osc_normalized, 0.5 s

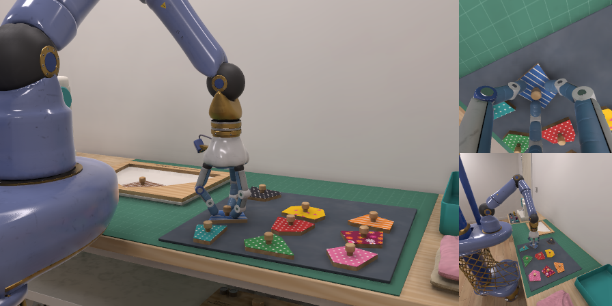R 390 -173 30, 0 0 -100, 60 -80 0, 33, tips 0 -24 146, 21 12 146, -21 12 146. Base. Camera -479 -627 346, 87 45 -20, 46 -89 -1

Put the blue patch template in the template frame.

[0.000, 0.000, 0.000, 0.000, 0.000, 0.000, 0.75, 0.000, 0.023, 0.000, -0.029, -0.013, 0.001, 0.020, -0.011, 0.000, 0.000, 0.000, 0.000]
